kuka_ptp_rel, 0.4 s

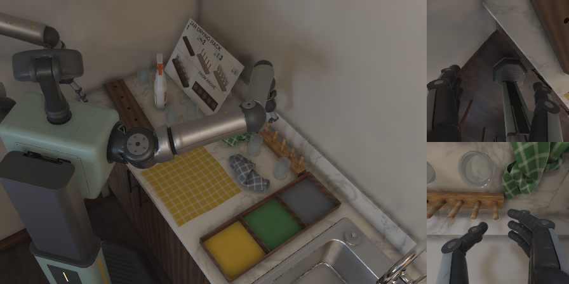R joints 117 63 -128 73 -68 4 44, 594 -594 1055, 23 -15 -96, 57 82 1, 35, tips 0 -27 144, 23 26 146, 0 26 146, -23 26 146. L joints 140 37 -139 128 -56 21 -100, 433 219 1095, 0 0 -100, 0 -100 0, 126, tips 0 76 145, 23 -74 147, 0 -74 147, -23 -74 147. Torso joints 815. Base. Camera -668 -554 2320, 64 9 -76, 22 -97 8

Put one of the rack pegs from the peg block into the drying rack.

R: PTP_REL {A1 -1.32, A2 -1.18, A3 -0.17, A4 -2.53, A5 1.12, A6 0.92, A7 -0.72}
R: GRIP(36.3)
L: PTP_REL {A1 -0.04, A2 -0.07, A3 0.02, A4 -0.07, A5 0.01, A6 0.03, A7 0.00}
